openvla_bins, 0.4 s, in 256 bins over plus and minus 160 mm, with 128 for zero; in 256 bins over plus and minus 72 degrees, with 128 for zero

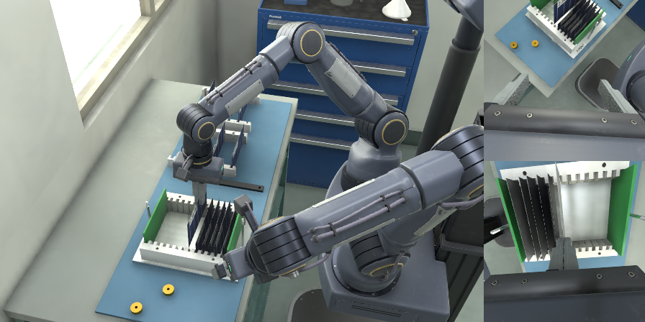R -103 92 1243, -2 78 62, -97 -15 16, 0. L 7 189 951, -23 29 93, 90 -29 31, 110. Base. Camera 1058, 0 -73 -68

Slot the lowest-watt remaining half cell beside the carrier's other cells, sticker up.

128 135 136 128 128 128 0 128 128 128 128 128 128 255 128 128 128
